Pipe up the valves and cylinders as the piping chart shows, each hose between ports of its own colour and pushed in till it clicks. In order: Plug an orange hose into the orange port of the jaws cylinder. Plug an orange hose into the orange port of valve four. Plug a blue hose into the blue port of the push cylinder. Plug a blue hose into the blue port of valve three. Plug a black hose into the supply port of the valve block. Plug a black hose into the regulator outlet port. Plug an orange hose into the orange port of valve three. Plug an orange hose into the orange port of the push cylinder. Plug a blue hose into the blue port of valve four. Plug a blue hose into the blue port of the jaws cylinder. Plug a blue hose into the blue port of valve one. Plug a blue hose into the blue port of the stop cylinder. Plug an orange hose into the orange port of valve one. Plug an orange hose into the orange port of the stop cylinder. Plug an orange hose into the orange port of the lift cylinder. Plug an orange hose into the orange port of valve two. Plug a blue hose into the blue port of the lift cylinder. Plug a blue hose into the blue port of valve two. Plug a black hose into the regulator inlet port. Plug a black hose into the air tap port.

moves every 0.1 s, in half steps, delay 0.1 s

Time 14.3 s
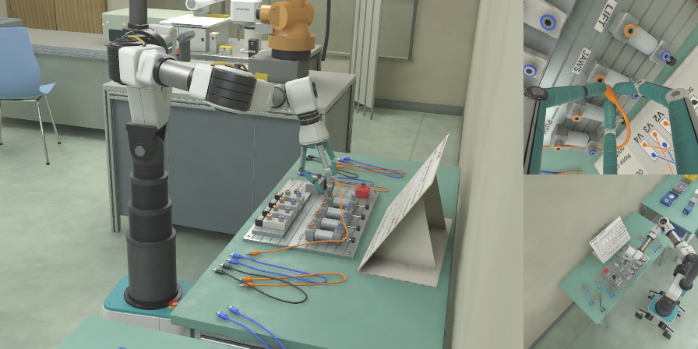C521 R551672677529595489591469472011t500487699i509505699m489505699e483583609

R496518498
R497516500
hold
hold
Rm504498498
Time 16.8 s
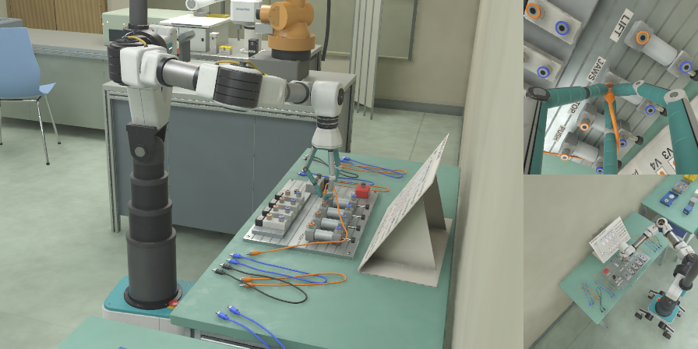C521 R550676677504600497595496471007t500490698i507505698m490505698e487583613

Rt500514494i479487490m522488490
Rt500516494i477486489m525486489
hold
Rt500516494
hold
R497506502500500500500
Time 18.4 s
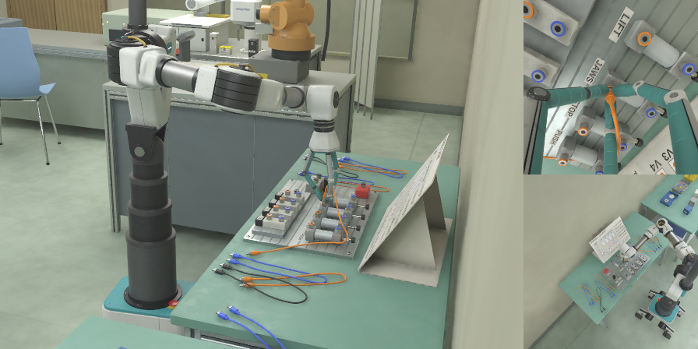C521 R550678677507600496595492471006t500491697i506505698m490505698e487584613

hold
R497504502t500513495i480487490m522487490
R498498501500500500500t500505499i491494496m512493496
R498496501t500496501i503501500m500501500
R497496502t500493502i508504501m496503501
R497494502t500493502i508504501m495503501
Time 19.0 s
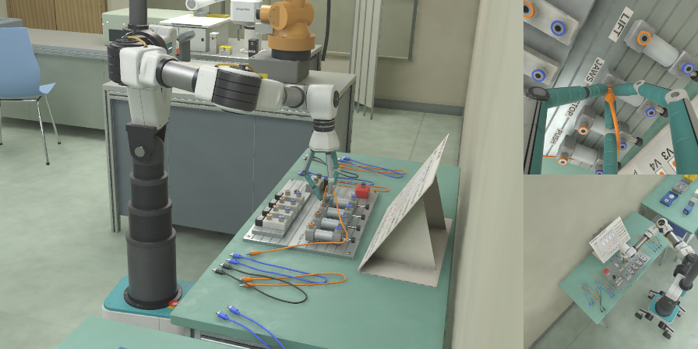C521 R549678677507600496595492471013t500487698i510506698m489507699e486584612

R498488504m496502501
R498474501t500499500i501500500m499501500
R498460501t500501500e498476497
R498442501i499500500
R498428501
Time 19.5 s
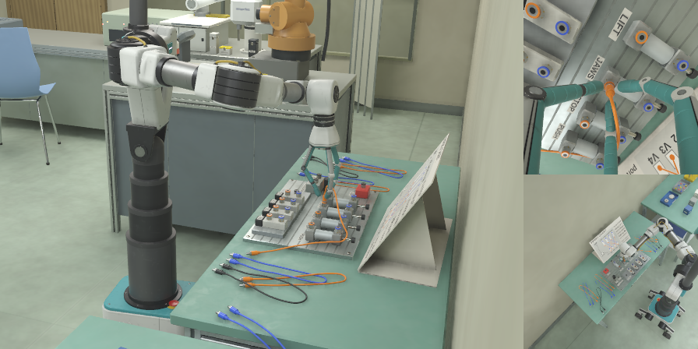C521 R549672677507600496595492471020t500484700i514508699m486508699e486580612

R487412490
R473404473500498503500
R451420447499492508500e453458456
R435448427498484514500e438470444
R422476411498480517500
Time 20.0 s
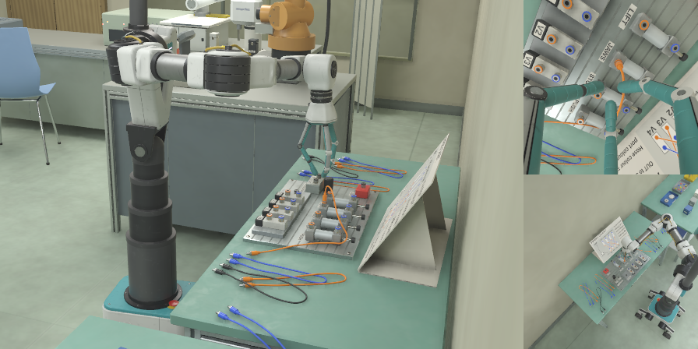C521 R542655669504600496597495475020t500484700i514509699m486509699e478572604

R419490406498478520500
R417496408498480520500
R417498408499480521500
R419498406500480520500e420502451
R417498408500478520500
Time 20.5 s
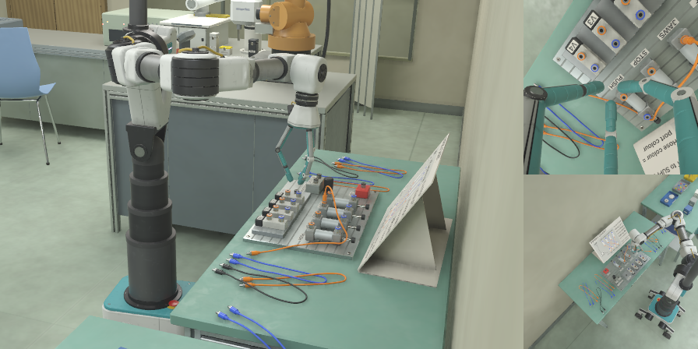C521 R523654647490599495599509491020t500484700i514509699m486509699e461572591

R419498406500478520500
R417504408500478520500
R422520411500480520500
R428542419502480519500
R445574439503480520500
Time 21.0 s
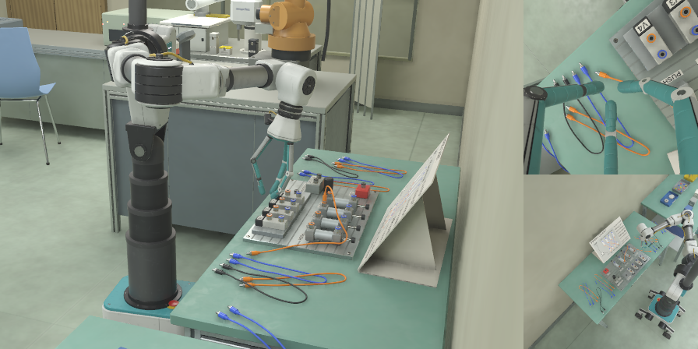C521 R505657626477597494597523508020t500484700i514509699m486509699e444575583

R465600459503480520500e498532497
R481618479502484516500e523538507
R494618492501488512500e530536509
R496600501
R497574502
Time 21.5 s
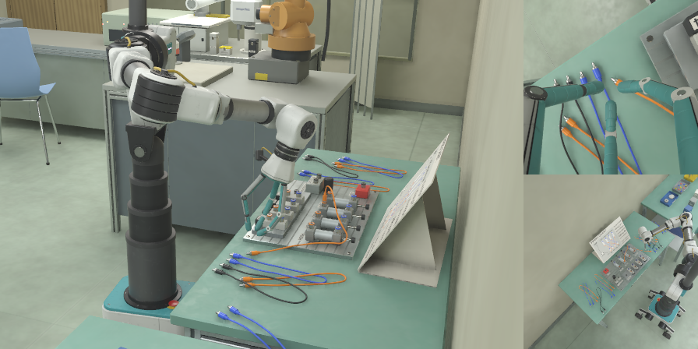C521 R500681620466594493592534519020t500484700i514509699m486509699e447583584

R498540504
R500516503
hold
hold
hold
R502506506500488500500t500502500i499499500m502499500
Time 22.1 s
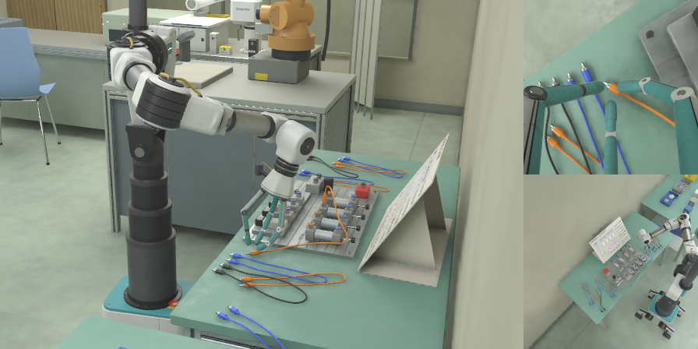C521 R500687620467594493592534519020t500484700i514509699m486509699e448585585

R506512508500478500500t500504499i497498499m503498499
R505518506500480500500t500505499i495497499m505497499
R502518503t500501500i500499500m500499500
R498516501t500498501i501500501m499500501
R494510502
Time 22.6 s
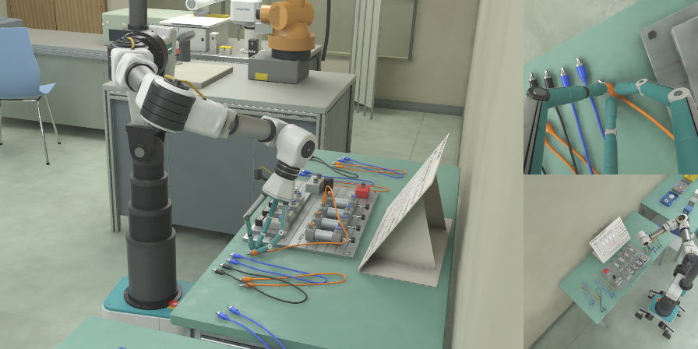C521 R501691621467594490589534529014t500487699i512506699m488506699e451587586

R493508501t500499500
R492506499
R492504499
R490504500
R490504500t500499501
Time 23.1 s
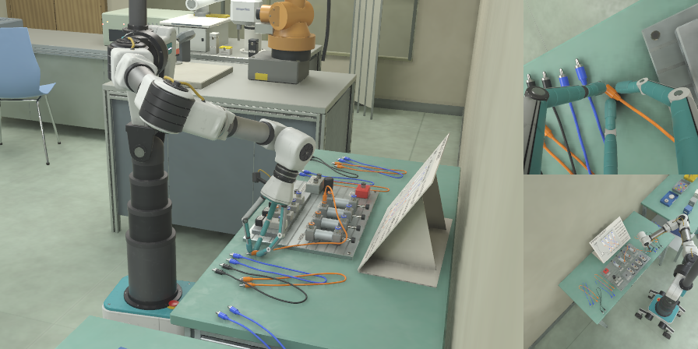C521 R500692620468594490589534529015t500487699i512507699m488507699e450587586

R489504499t500501501i498499500m502499500
R489504499t500499501i496498500m504498500
Ri496498500m504498500
R493504501t500501500i499500500m501499500
Rt500504499i495497498m505497498
R493496501
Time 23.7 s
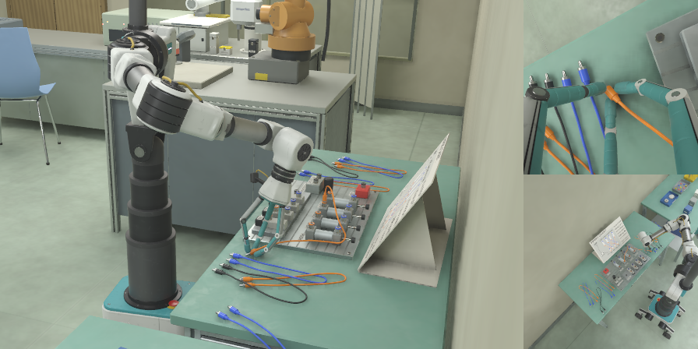C521 R499692620468594490589534529012t500488699i511506700m489506700e449588585

R494486502m506497497
R496468501i495496498
R497454502
R500460503
Ri494498498m504498499
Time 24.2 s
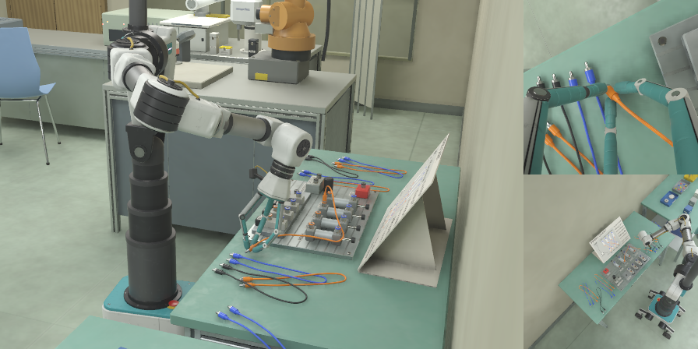C521 R498687620468594490590534529011t500488699i511505700m490506699e446586584

hold
hold
hold
R501476512502498499500e500486500
R503454520503496495500
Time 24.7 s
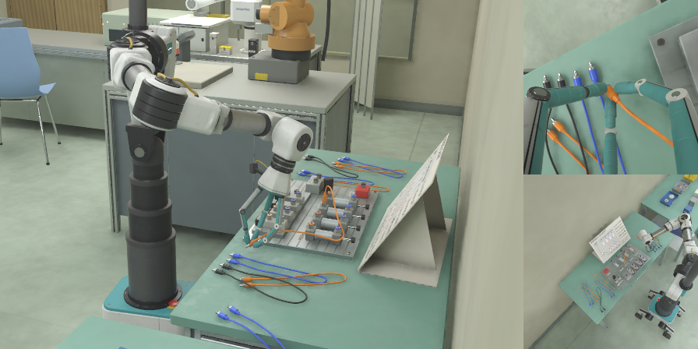C521 R498685620467594490589534529011t500488699i510506700m490506699e447585584

R505436526510488487500
R504432528518482481500
R504432530521476475500
R505436532522474473500
R508442539522474473500m505498498
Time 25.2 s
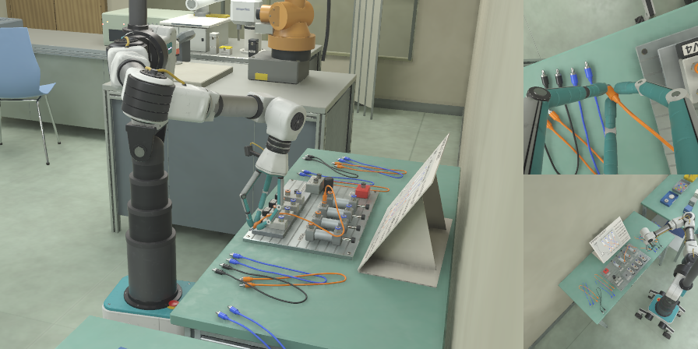C521 R500672626481598497588519543011t500488699i510506700m490506699e436581581

R510452548521474471500i494496497m506498498
R513464556519474470500t500503499m506497498
R515474562519474470500t500502499m506498498
R517484563518474468500i495498498m505498498
R518494565516474469500
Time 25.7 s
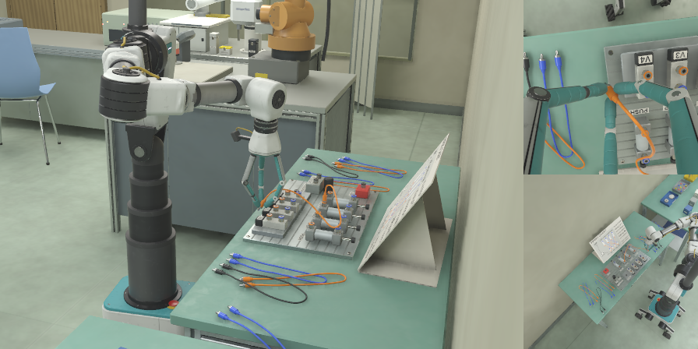C521 R505664638503599510579491561011t500488699i510505699m490506699e427581579

R518506568514476469500
R516518566512478473500
R511534550508486481500
R507542528e500512500
R501532512e496504498
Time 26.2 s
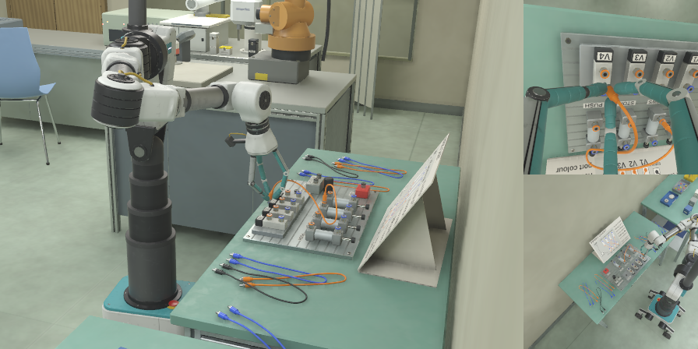C521 R510667651519596521565472571011t500488699i510506699m490506699e426584579

hold
hold
hold
hold
R501510502
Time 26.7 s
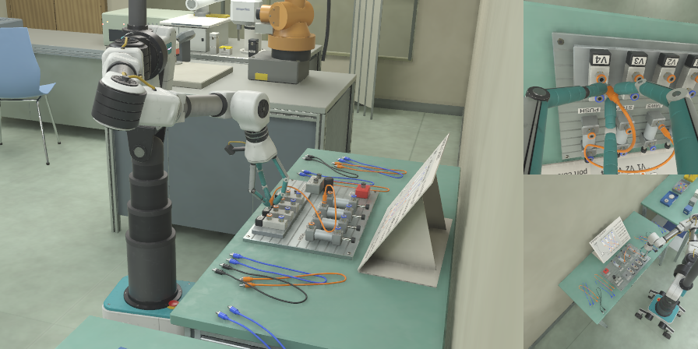C521 R510671652520596521564471571011t500488699i510506699m490506699e426584579

R506522501
R504524502
R501518502
hold
hold
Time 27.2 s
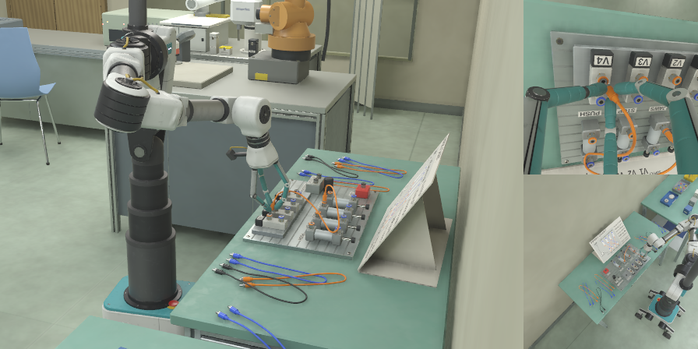C521 R511675652520596521564471571011t500489698i510506699m490506699e427585579

hold
R500500503495500504500
R498498504489500509500i495496498m507498498
R498498504482500516500
R499498506476500521500
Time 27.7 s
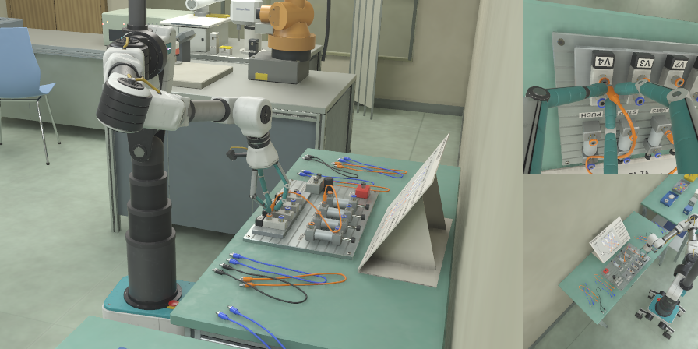C521 R510675652517597518565475572010t500489698i510506699m490506699e433585580

R499498506473500527500t500501500
R499498508473500524500i495498499
R499498506481500518500
Ri495499499m505498498
Rt500502499i495498498m505497498
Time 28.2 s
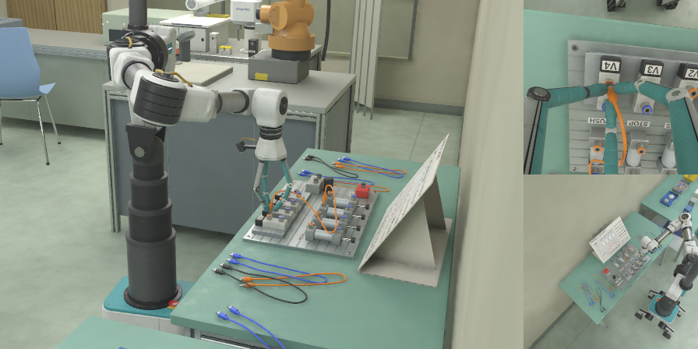C521 R510675651501600501567499574009t500489698i510505699m491506699e449583585

Rt500503499m505496498
Ri494497498m506496498
hold
R494500499504500492500t500507498i489494496m511494496
R490500497511500481500t500510496i484492493m516491493
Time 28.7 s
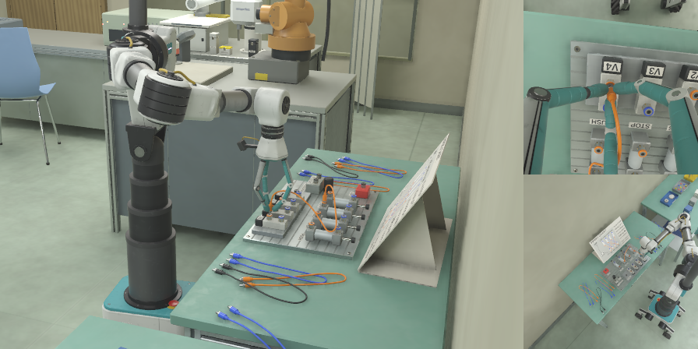C521 R509675651500600500567499574008t500490698i509505699m490505699e448583585

R489502496512500480500t500510496
R490506497m516491493
R496510501
R500512503
R500512503
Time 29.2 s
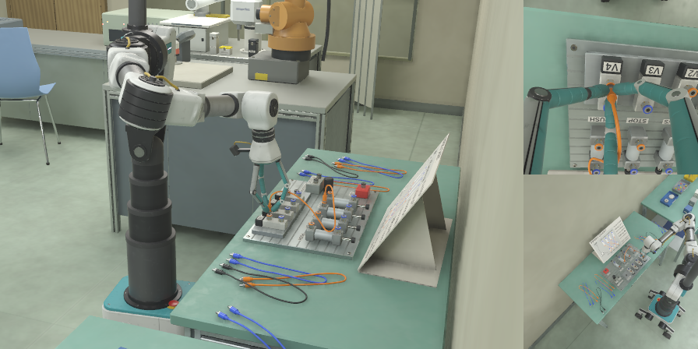C521 R509676651510599506566489574007t500492697i509505698m491505698e439585582

hold
hold
hold
R494508502499500493500t500511496i482490493m519489492
R491508502499500486500t500515494i477487490m524487489
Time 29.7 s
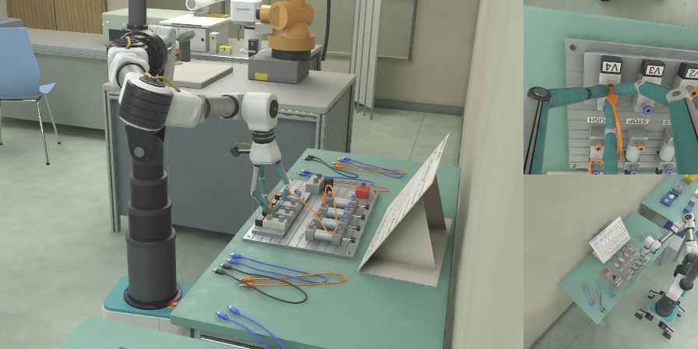C521 R509676651511599506566488574006t500492697i509505698m491505698e439585582

R491512502500500487500m524486488
R494516502i477486489m525486488
R498520501
R498522501
hold
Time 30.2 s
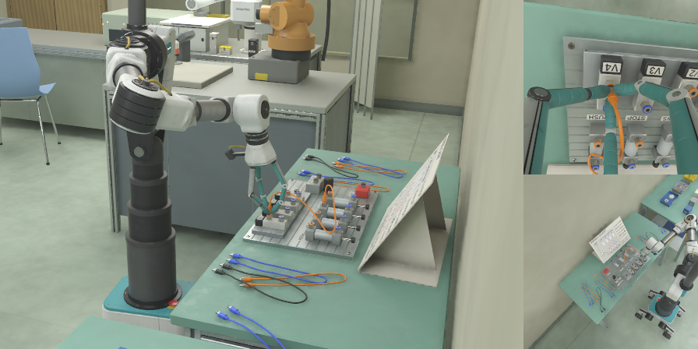C521 R509677651517598506565484574006t500493696i508505698m491505698e436587581

R497514502
hold
hold
R498506501500500500500t500511496i482490493m519489492
R500498503t500504499i494496498m506496498
R500496503t500499500i501500500m499500500
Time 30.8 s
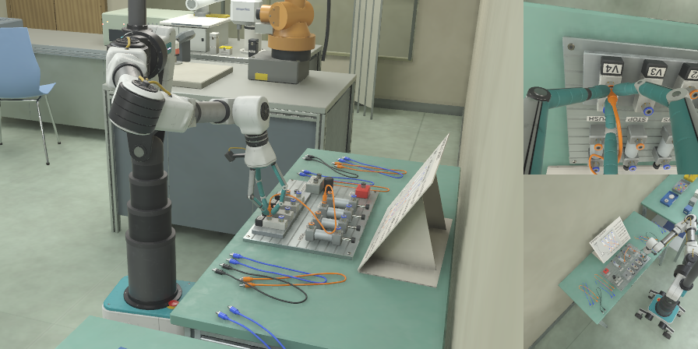C521 R509678651518598506565483574007t500492697i509505698m490506698e435587581

R500496503t500499500i501500500m499500500
R500494503t500499500i501500500m499500500
R500488503e497488500
R500474503
R500460503
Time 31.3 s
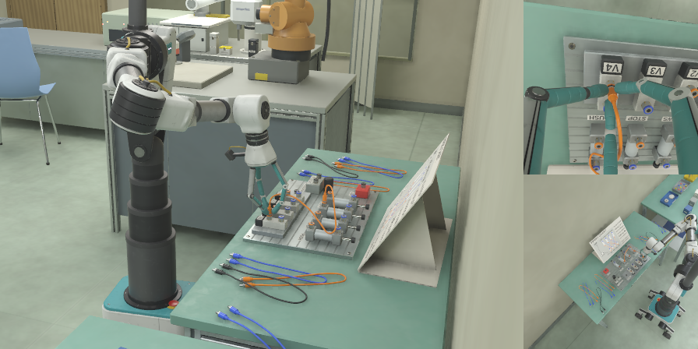C521 R509676651517598506565484574011t500490697i511506698m489506699e435586581

R500442503501500504500i499500499
R501428502503500510500m500501500
R502408503503500510500t500497501i502501501m498501500
R501392502502502509500t500495502i503502502m498502501
R496388498502512506500t500495502
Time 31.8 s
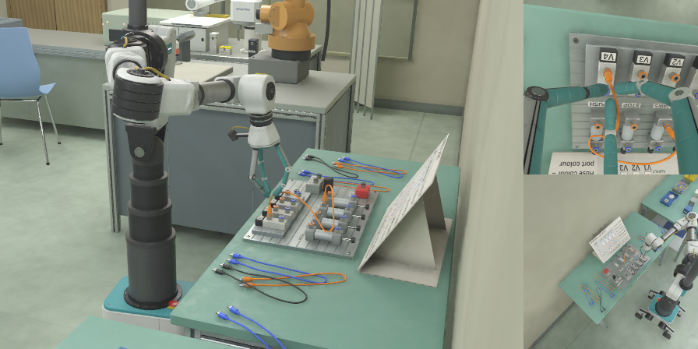C521 R509659651513599508566486573015t500487698i512507699m487507699e435579581

R491396489502526506500t500497501m499501500
R485410474503534508500i501501500m499500500e468470498
R478424459503538510500
R470442439504538515500t500499500
R464462429505540519500
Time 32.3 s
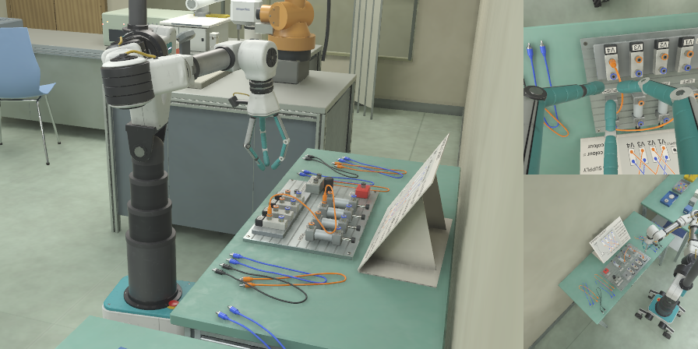C521 R505640643508599508583489555019t500484699i514508699m486508699e429573580

R463478420505540519500
R460490417503540520500
R459496415502538519500
R457500417500538520500
R458506418499538521500
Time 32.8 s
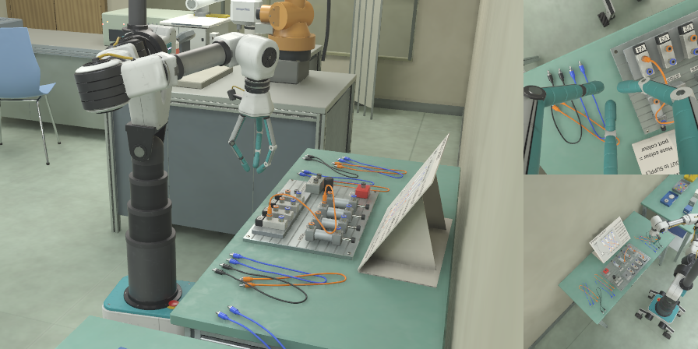C521 R496638624497599511596500527020t500484699i514508699m486508699e416576578

R461516421499538521500
R467536429498538520500
R470554439496538521500
R478572456495538519500
R487584474495538519500
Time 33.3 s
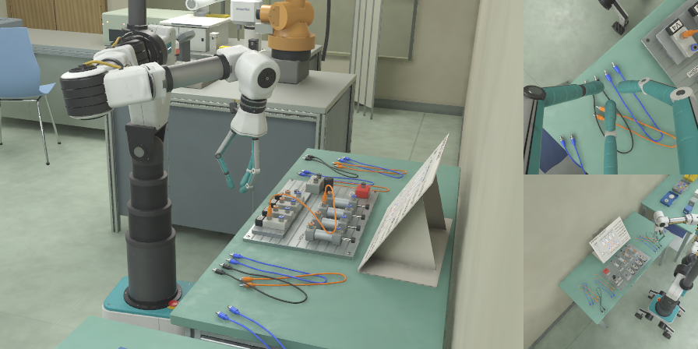C521 R488647609484598513599516497020t500484699i514508699m486508699e411579578

R496590488493538521500
R500592497493538521500e537506499
R501594502492538519500e540502499
R501594502492536519500e542506502
R500598503493528513500
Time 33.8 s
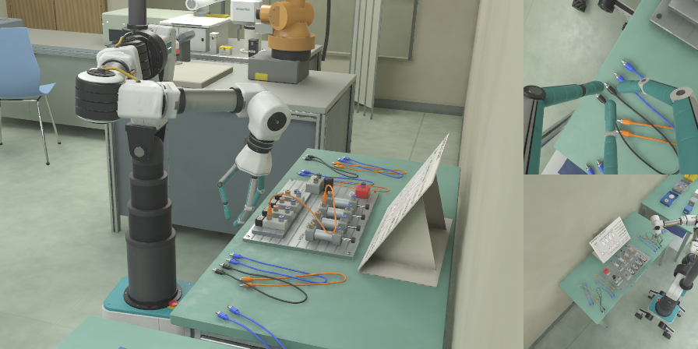C521 R487668607472595515589531468020t500484699i514508699m486508699e419581578

R500602503495520509500
R500590503497510505500
R498568501
R498538501
R497516502
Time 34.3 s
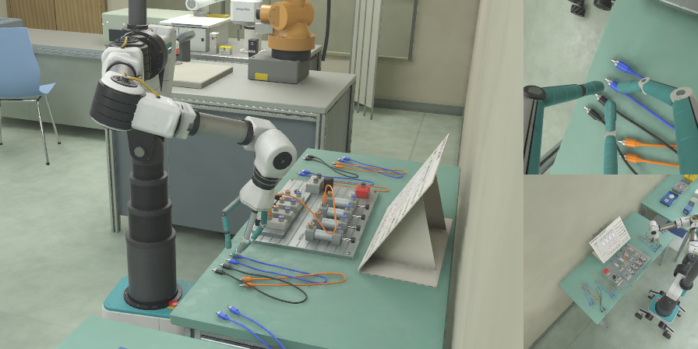C521 R487686607468594515584535460020t500484699i514508699m486508699e426585579

hold
hold
hold
R501512502499504498500i499499500m501499500
R502524503499506498500t500503499i495497498m505497498
R500526503t500501500i499499500m502499500
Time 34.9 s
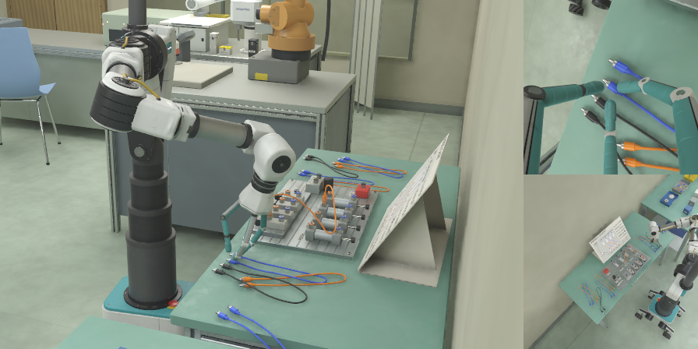C521 R487688607469594515584534458019t500484699i513508699m487507699e426585579

R498516504500504500500t500501500i498499500m502499500
R494508505t500502499i497498499m503499499
R492506506t500499500i500500501m501500500
R492504506t500502500i497498499m504498499
R492502506
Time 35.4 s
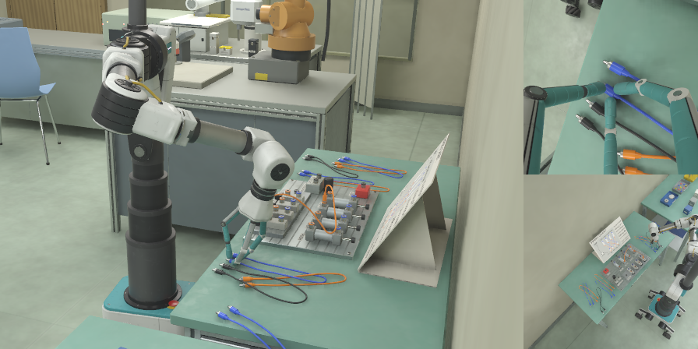C521 R487692608470594516583534456013t500486698i511506699m490506698e426586579

R491502505
R489504506
R489504506
R489504506
hold
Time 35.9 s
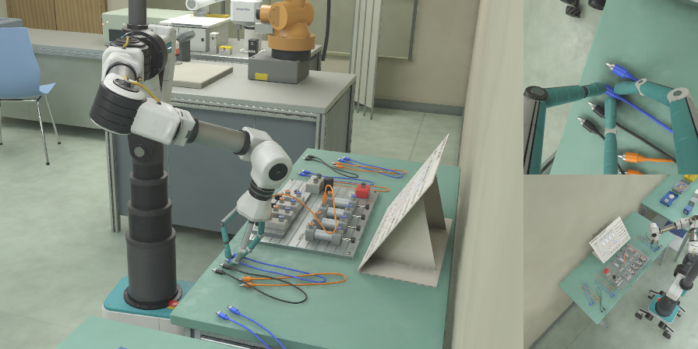C521 R486692608470594516583534457011t500487698i510506699m490505698e425586579

R492502503
R492496503
R494486502
R497466502
R500452503
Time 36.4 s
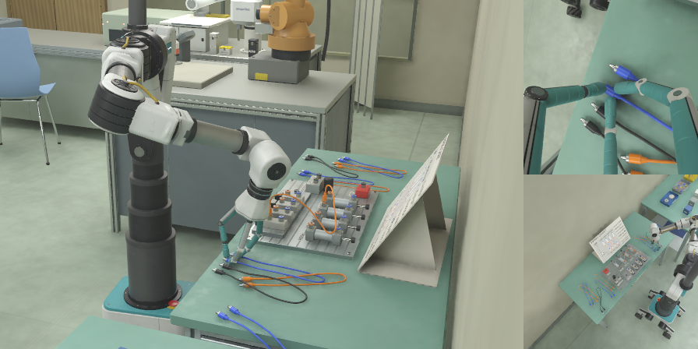C521 R485691609470594516583534456010t500487699i510505698m491505698e424586579

R498460504t500502500i498499500m502499500
R500478503
Rt500502501i500500502m500500502
Rt500502501i499500502m501499502
Rt500503501i498499501m502499501
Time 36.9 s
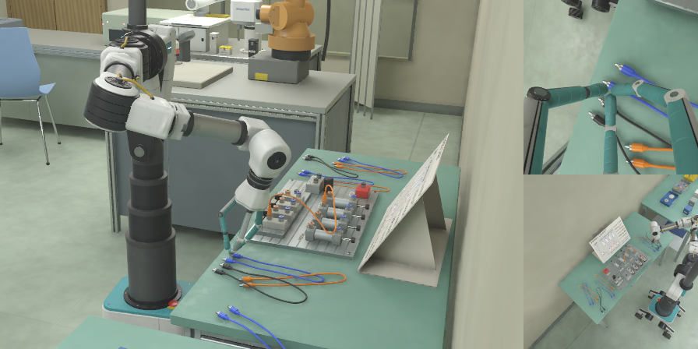C521 R485685609470594516583534456004t500490699i507504699m494504699e423585579

Rt500505500i496498500m504498500
Rt500505500i496498500
Rt500502499i498499499m503499499
R501500502
R506506498t500497499i502501499m498501499
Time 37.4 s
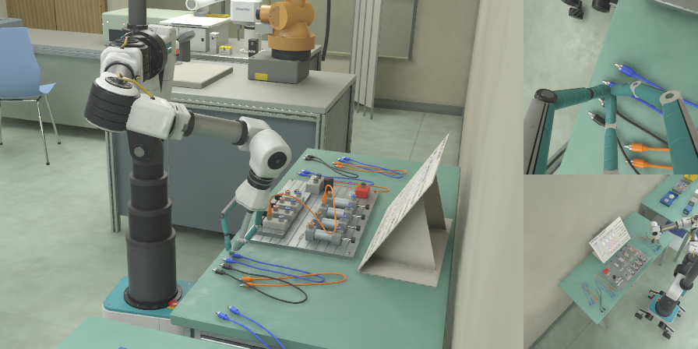C521 R485685609470594516583534456000t500493699i506503700m495503700e423585579

R509510495500498500500t500492500i506504500m493504499
R508506497t500491500i508505500m491505500
hold
hold
hold
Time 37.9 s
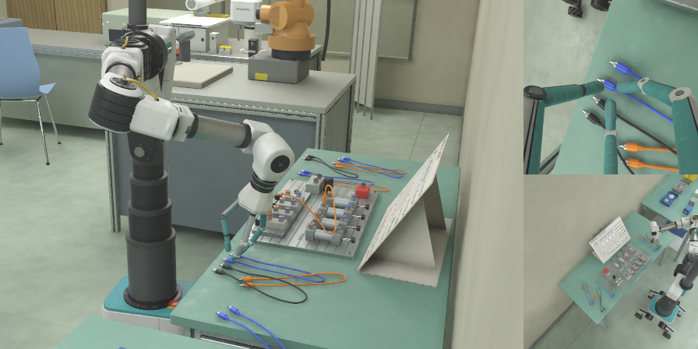C521 R487687608469594516584534457020t500484699i514508700m486508700e425585579

hold
R493506508500486500500i499499499m502499499
R489514511500474500500t500504499i494497498m506496498
R489518511500474500500t500501500i498499500m501499500
R495518507t500502500i498499500m502499500
R495514504t500503499i497498499m503498499
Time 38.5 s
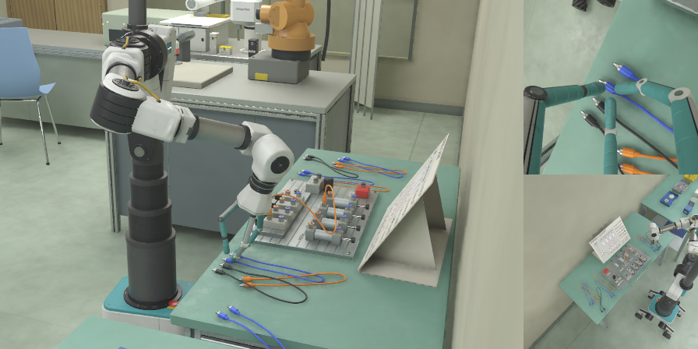C521 R485689609468594512588534468014t500485699i511506699m489506699e426586579

R495510504t500500501i501501501m499501501
R494508505t500499501
R492506503m496502501
R491506505m498502500
R491504505
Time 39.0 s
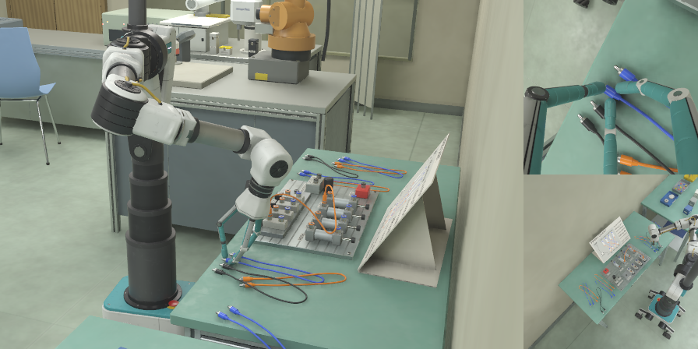C521 R484692609468594512589534469015t500486699i512507700m487507700e426587579

R491504505m501500500
R491504505i497498500m502499500
R491504505i496497500m504498500
R491504505i496497500m504498500
Rt500501500i498499499m501499500
